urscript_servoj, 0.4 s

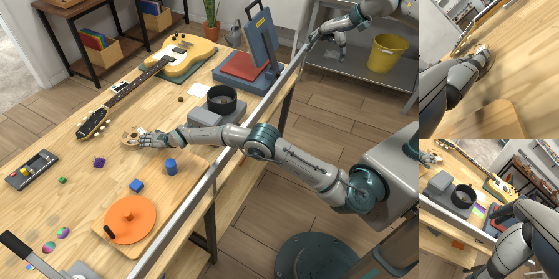R joints 148 28 86 85 81 108 -171, 432 -1 1278, 0 0 -100, 94 33 0, 93, tips 15 -10 122, 24 103 119, 6 105 123, -8 32 79, -18 32 70. L joints 119 28 -10 55 -3 -15 10, 710 538 863, 18 5 -98, -84 -51 -18, 27, tips 55 -103 75, 27 -140 92, 4 -150 96, -17 -142 92, -40 -120 81. Torso joints 724. Camera -66 728 1782, 58 -32 -75, -53 -85 -4
servoj([2.5904, 0.4834, 1.5068, 1.4852, 1.4176, 1.8862, -2.9903]) # right
rq_move(0) # right
set_thumb([0.015, -0.010, 0.122]) # right
set_index([0.024, 0.103, 0.119]) # right
set_middle([0.006, 0.105, 0.123]) # right
set_ring([-0.008, 0.032, 0.079]) # right
set_little([-0.018, 0.032, 0.070]) # right
servoj([2.0700, 0.4812, -0.1799, 0.9609, -0.0467, -0.2540, 0.1812]) # left
rq_move(181) # left
set_thumb([0.055, -0.103, 0.075]) # left
set_index([0.027, -0.140, 0.092]) # left
set_middle([0.004, -0.150, 0.096]) # left
set_ring([-0.017, -0.142, 0.092]) # left
set_little([-0.040, -0.120, 0.081]) # left
set_torso([0.724])

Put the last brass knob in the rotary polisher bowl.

servoj([2.5903, 0.4819, 1.5065, 1.4840, 1.4173, 1.8860, -2.9903]) # right
set_middle([0.005, 0.105, 0.123]) # right
set_ring([-0.009, 0.031, 0.079]) # right
set_little([-0.018, 0.033, 0.070]) # right
servoj([2.2245, 0.4489, -0.2499, 1.1519, -0.0420, -0.3202, 0.2113]) # left
rq_move(184) # left
set_middle([0.004, -0.149, 0.098]) # left
set_ring([-0.017, -0.143, 0.092]) # left
set_little([-0.040, -0.119, 0.082]) # left
